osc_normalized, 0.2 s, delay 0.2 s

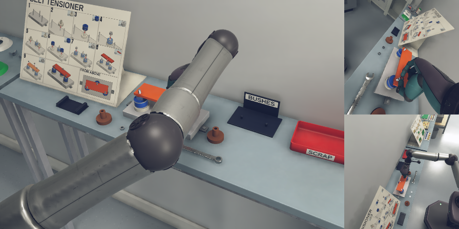R 624 -71 974, 0 0 -100, 12 99 0, 2, tips 17 34 106, 19 58 108, 6 45 62, -10 43 56, -22 42 51. Base. Camera -100 -523 1641, 64 43 -64, 52 -85 -6

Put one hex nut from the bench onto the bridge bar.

[-0.003, -0.002, -0.029, 0.000, 0.000, 0.000, 1.00, 0.000, 0.000, 0.000, 0.000, 0.000, 0.000, 0.000, 0.000, 0.000, 0.000, 0.000, 0.000, 0.000, 0.000, 0.000, 0.000, 0.000, 0.000]
